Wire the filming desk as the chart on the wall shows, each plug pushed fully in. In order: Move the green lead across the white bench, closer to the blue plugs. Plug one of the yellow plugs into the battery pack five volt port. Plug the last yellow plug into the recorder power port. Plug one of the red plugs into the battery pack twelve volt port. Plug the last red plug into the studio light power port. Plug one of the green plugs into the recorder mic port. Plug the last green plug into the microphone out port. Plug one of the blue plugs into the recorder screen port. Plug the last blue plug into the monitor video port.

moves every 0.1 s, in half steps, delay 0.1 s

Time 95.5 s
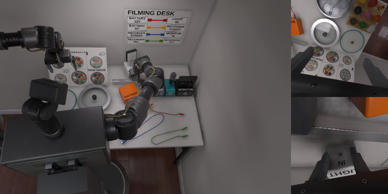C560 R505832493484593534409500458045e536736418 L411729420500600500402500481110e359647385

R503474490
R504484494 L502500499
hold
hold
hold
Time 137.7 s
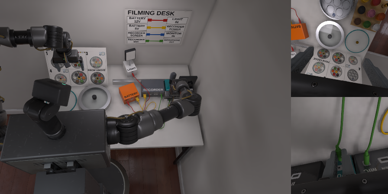C560 R572836443498598521400500493011e578731378 L420729421500600500401500489110e366647391

R512498511497500499500
R508498512
R503500514
R501500515
R499498515
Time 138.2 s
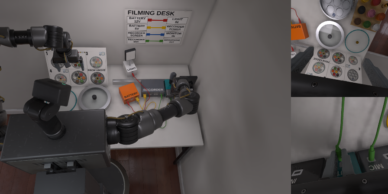C560 R574836446499598519400500493011e576732381 L420729421500600500401500489110e366647391

R498498513
R499498515
R501502515
R500506513
R501510508
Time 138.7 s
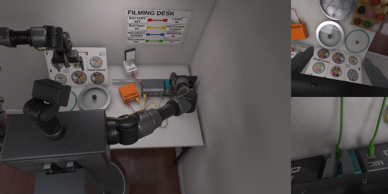C560 R574835448499598519400500493011e574733383 L420729421500600500401500489110e366647391

R500510513
R502510516500500500500
R501510521
R500510523
hold
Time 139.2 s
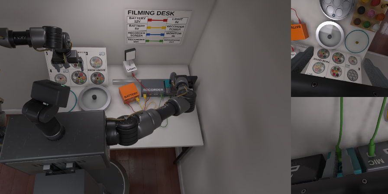C560 R574835449499598519400500493011e572734385 L420729420500600500401500489110e366647391

hold
R501504515
R501500515
hold
hold
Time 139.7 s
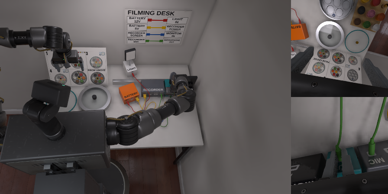C560 R574835450499598518400500493011e572734385 L420729421500600500401500489110e366647391

R498500513
hold
hold
R499500509
R499500504503500501514
R499500504503500501511
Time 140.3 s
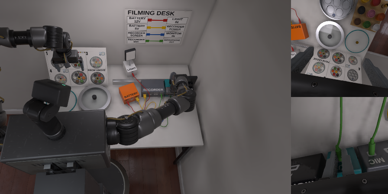C560 R574835450499598519400500493013e573733385 L420729421500600500401500489110e366647391

hold
hold
R499496496
R495482493500498500500
R490466489502492499500
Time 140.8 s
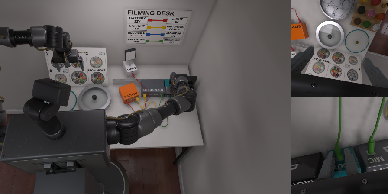C560 R574834450498598519400500492022e574733384 L420729421500600500401500489110e365647391

R469458483503480501500
R450456473504470505500
R428452459505458507500
R414452450505450509500
R401456442505446513500
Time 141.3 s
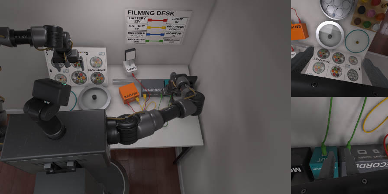C560 R559822442489597521407497464022e581725375 L420729421500600500401500489110e366647391

R395460435503444516500
R394468429500444517500
R394476427497446516500e507486489
R395484425497448516500
R396490422495448517500
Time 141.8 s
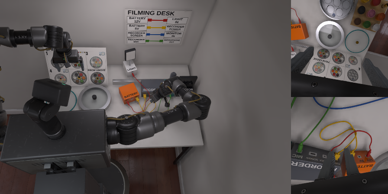C560 R532814424468594512436487425022e584721369 L420729421500600500401500489110e366647391

R396496416491448516500
R398498415488450515500
R402502414486448514500
R403508411483446512500
R409516409482446509500e454534567
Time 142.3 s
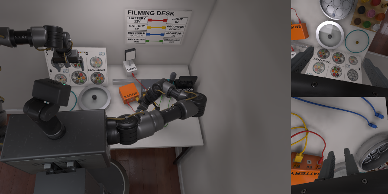C560 R509814404457590488474475407022e581725374 L420729421500600500401500489110e366647391

R416522411480446505500
R426530416481444500500
R434538421482442496500
R446548430483444493500
R460552442484446491500
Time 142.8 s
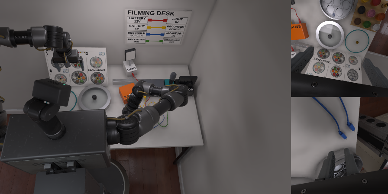C560 R488823380474584451526457413022e559740398 L420729421500600500401500489110e366647391

R475550454488454489500
R484546465492460490500e408530547
R492536477495472493500e430510537
R495526487498480494500e448504527
R500514494
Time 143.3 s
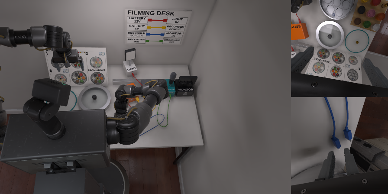C560 R484834372496580441547449428022e540747408 L420729421500600500401500489110e366647391

hold
hold
R500498500500500500500
R500502500500498500500
R502512499500496500500
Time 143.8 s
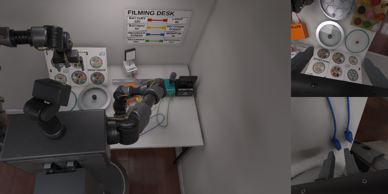C560 R484835372499580441548448429022e537748409 L421729421500600500401500489110e366647391

R506524498500494500500
R504526499
R502522499
R501516497
R502510495
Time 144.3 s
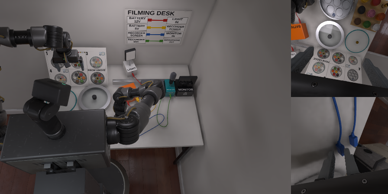C560 R485840372501580440550448431022e535751409 L420729421500600500401500489110e366647391

R504508492
R507508489
R507508489
R507510489
R506510492
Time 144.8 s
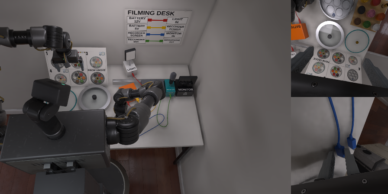C560 R486840370501580440550448431023e535751408 L420729421500600500401500489110e366647391

R502510495503500501497
hold
hold
R501506497500500500497
R501506497
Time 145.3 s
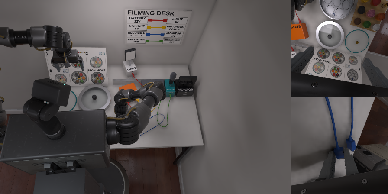C560 R487841369501580441550448431020e536752407 L420729421500600500401500489110e366647391

hold
R501506497503500501500
R501508497508500506500
R503510497515500512500
R503512497522500515500
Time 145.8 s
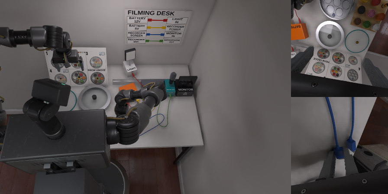C560 R487841369499583444552452429020e538751407 L420729421500600500401500489110e366647391

R503512497526502519500
R501512497528502520500
R501512497528500520500
R501510497528500520500
R500510500526500519500
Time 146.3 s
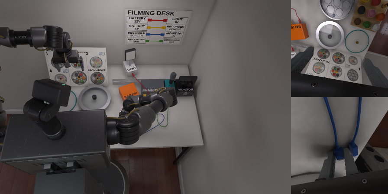C560 R487843368482593467558483421020e555750395 L420729421500600500401500489110e366647391

R500508500523502517500
R500506500520502514500
R502506499512500509500
R502504499
hold
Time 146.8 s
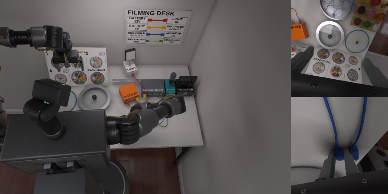C560 R487843368472594480559500419020e563750387 L420729421500600500401500489110e365647391

hold
R502504499500500500490
R503500501500502500490
R502484506500508500490e506486504
R503460516498516501500
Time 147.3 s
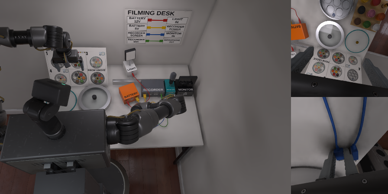C560 R488842368471594480557500418019e564749387 L420729421500600500401500489110e366647391

R509434531497530503500
R517416543496542506500
R529414558496552506500
R540418566496556506500
R549434574498558505500
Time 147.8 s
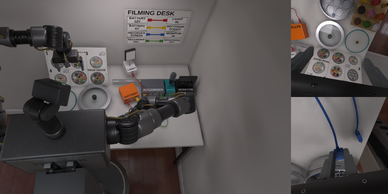C560 R493823380462592490522499403019e576733380 L420729421500600500401500489110e366647391

R556446582499560504500
R560462585499560503500
R564470586501560502500
R565480583500558500500
R567488582502558499500
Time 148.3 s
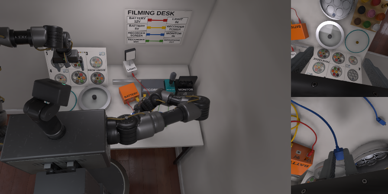C560 R510812402460591511469498405019e585721367 L420729421500600500401500489110e366647391

R567496582501558497500
R570504579499560496500
R570514577499560496500
R570524577501560496500e495500515
R565534570499558496500
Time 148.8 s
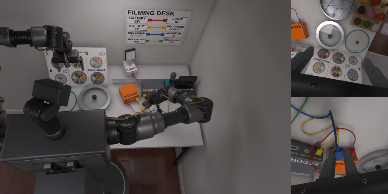C560 R528815423473592528425498434019e586720366 L420729421500600500401500489110e366647391

R564540568499558496500
R561552559497558497500
R555556553499554496500
R544558542499548496500
R537556532497540497500
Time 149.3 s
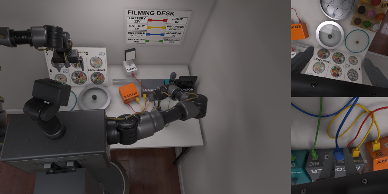C560 R542826437490593535403499474019e583725372 L420729421500600500401500489110e366647391

R524544521497528499500
R515530514499520498500
R508516504
hold
R500500500500500500500
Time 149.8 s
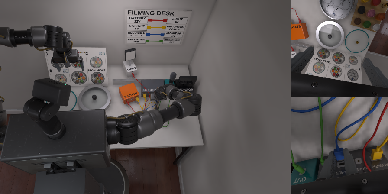C560 R547835441498594535400500494019e578731377 L420729421500600500401500489110e366647391

hold
hold
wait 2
R500498506
R500498513498502501500
R499498515
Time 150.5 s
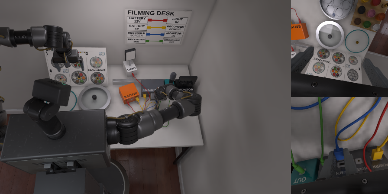C560 R547835442498594535400500494019e578731378 L420729421500600500401500489110e366647391

R499500515
R498500513
R498498513
R500498511
R501500510
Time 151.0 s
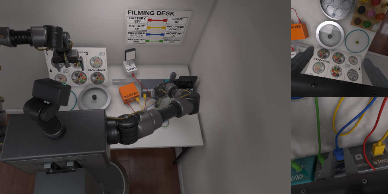C560 R547835446498594534400500495019e576732381 L420729421500600500401500489110e366647391

R501504508
R501508508
R500508513
R500508517
R498508520
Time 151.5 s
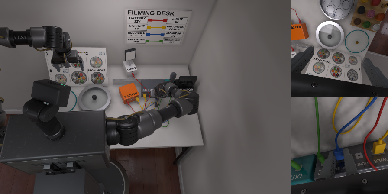C560 R547835446498594534400500495019e575732381 L420729420500600500401500489110e366647391

R499508522
R500508517
R499506515
R498502513
R498500513
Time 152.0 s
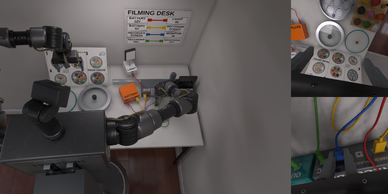C560 R547835448498594534400500494019e575732382 L420729420500600500401500489110e366647391

R498498513503500501500
hold
hold
R499500509
R498500505503500501514
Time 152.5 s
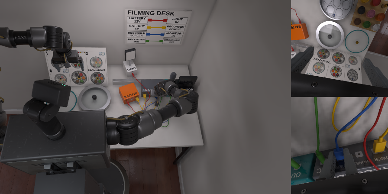C560 R547835448498594533400500494019e575732382 L420729421500600500401500489110e366647391

R498500505503500501510
hold
R497500503
R499496496
R497480491500496500500
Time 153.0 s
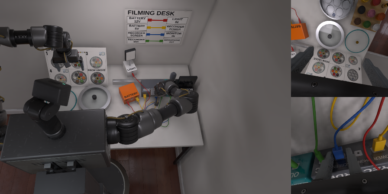C560 R546835449497594534400499494029e575732382 L420729421500600500401500489110e365647391

R488462483501490502494e515472488
R468450463500474506500
R450446441499458509500
R437446423496448512500
R430450416494442513500
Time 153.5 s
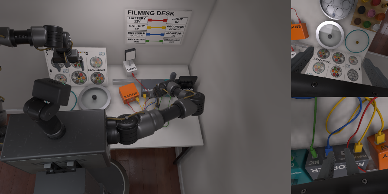C560 R539824439486594532404495472023e580726376 L420729421500600500401500489110e366647391

R429458413494440513500
R431466412492440513500
R430472410490440514500
R429478408489438512500
R433486407487438511500
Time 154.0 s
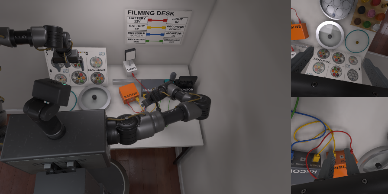C560 R519814414462592510436481425023e585721369 L420729421500600500401500489110e366647391

R435492406486438509500
R440500407486440507500e479510541
R440506407483440506500
R443512410482440504500
R448520412484440502500
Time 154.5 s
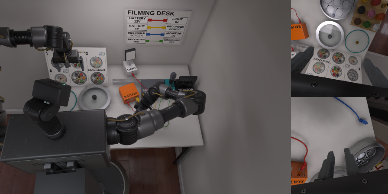C560 R503814390460588476485467407023e578724380 L420729421500600500401500489110e366647391

R452528417483438500500
R458536424484440497500
R464546428483442495500
R470554434485444495500
R475556447488450496500
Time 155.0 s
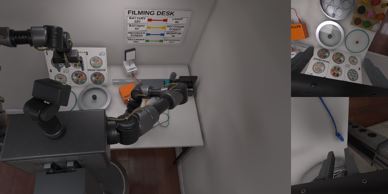C560 R494823372480584449528455415023e563735396 L420729421500600500401500489110e366647391

R483554459492460494500e413550543
R490544472494470494500e430536531
R494532483496480495500e450526520
R497516492499490498500
R501506497500496500500
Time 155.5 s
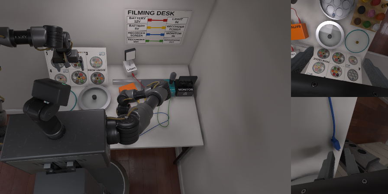C560 R490834363500580441549448430023e543747406 L420729421500600500401500489110e366647391

hold
hold
R500510500
R500522500
R499528498
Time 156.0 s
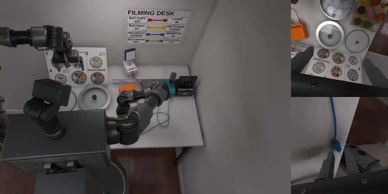C560 R490837363500580441550448431023e542749406 L420729421500600500401500489110e366647391

R500524500
R502516499
R503510497
R504506492
R507506489
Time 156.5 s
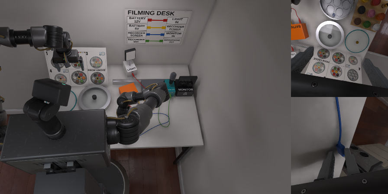C560 R491840363500580440550448431023e541751405 L420729421500600500401500489110e366647391

R507508489
R507510489
R504510492
R502510495503502501497
R501508496503502501508
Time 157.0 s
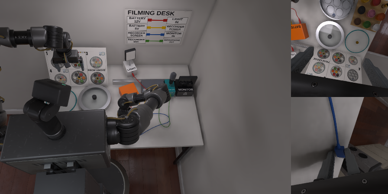C560 R492841361501580440550448431024e542752404 L420729421500600500401500489110e366647391

hold
R499506498500500500497
hold
hold
hold
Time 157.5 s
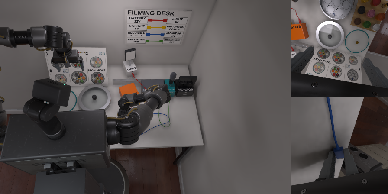C560 R493841361501581441549448430019e543752403 L420729421500600500401500489110e366647391

hold
R499506498501500502500
R501508497508500506500
R502508495515500512500
R502510495522500515500
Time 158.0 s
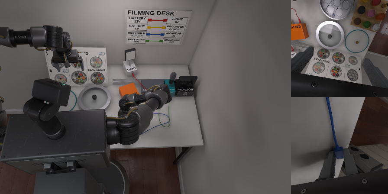C560 R493841360498583444551452428019e544752403 L420729421500600500401500489110e366647391

R502512495526500519500
R502512495528500520500
R502512493528502520500
R502510493528502520500
R502510493526500519500
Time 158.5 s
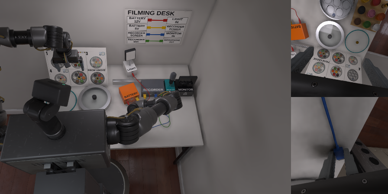C560 R493843359483592465557480420020e558750392 L420729421500600500401500489110e366647391

R502508495523500517500
R504506494519500512500
R504506494511500507500
R503504497
hold
